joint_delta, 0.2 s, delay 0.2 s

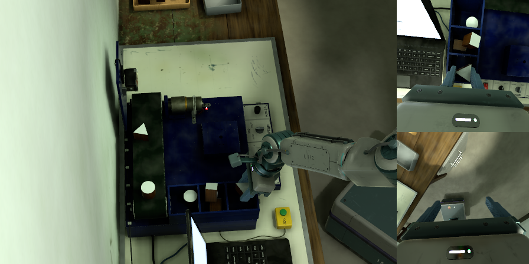R joints 48 0 68 0 -116 0, 724 -239 1111, 0 0 -100, 0 -100 0, 110. L joints -42 76 94 47 -38 69, 335 683 914, 24 24 -94, 71 -70 0, 33. Torso joints 943. Camera -93 1339 2386, 36 -41 -84, -75 -66 0

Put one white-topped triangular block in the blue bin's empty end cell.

L524462493486482472496
